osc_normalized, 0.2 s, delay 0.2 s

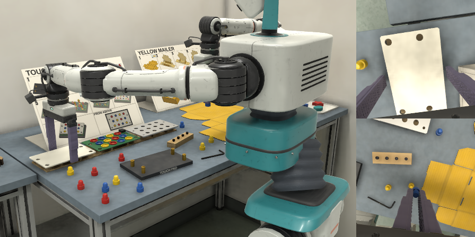R 358 -138 975, 0 0 -100, 0 -100 0, 12. L 614 309 849, 0 0 -100, 99 -12 0, 125. Base. Camera -446 1027 1354, 60 -74 -30, -78 -63 0

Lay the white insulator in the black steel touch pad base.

[0.000, 0.000, 0.000, 0.000, 0.000, 0.000, 1.00, -0.002, -0.001, 0.002, 0.000, 0.000, 0.000, -0.94, 0.000, 0.000, 0.000]
